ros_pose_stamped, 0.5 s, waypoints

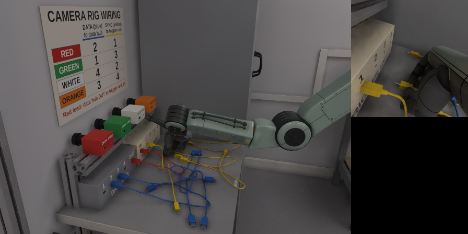R 757 189 -2, 34 2 -94, 16 -99 3, 0, tips 23 41 128, 25 67 131, 8 53 79, -13 49 70. Camera 196 963 512, 53 -77 -36, -83 -56 0
pose: {position: {x: 0.7570, y: 0.1893, z: -0.0023}, orientation: {x: 0.982, y: 0.082, z: 0.172, w: 0.003}}
gripper: {position: 0.0001}
thumb: {thumb_x: 0.0226, thumb_y: 0.0408, thumb_z: 0.1278}
index: {index_x: 0.0248, index_y: 0.0674, index_z: 0.1306}
middle: {middle_x: 0.0083, middle_y: 0.0526, middle_z: 0.0786}
ring: {ring_x: -0.0132, ring_y: 0.0494, ring_z: 0.0704}

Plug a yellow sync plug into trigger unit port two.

pose: {position: {x: 0.7601, y: 0.1912, z: 0.0344}, orientation: {x: 0.982, y: 0.080, z: 0.167, w: -0.041}}
gripper: {position: 0.0000}
thumb: {thumb_x: 0.0227, thumb_y: 0.0440, thumb_z: 0.1267}
index: {index_x: 0.0251, index_y: 0.0629, index_z: 0.1285}
middle: {middle_x: 0.0083, middle_y: 0.0536, middle_z: 0.0762}
ring: {ring_x: -0.0142, ring_y: 0.0521, ring_z: 0.0672}
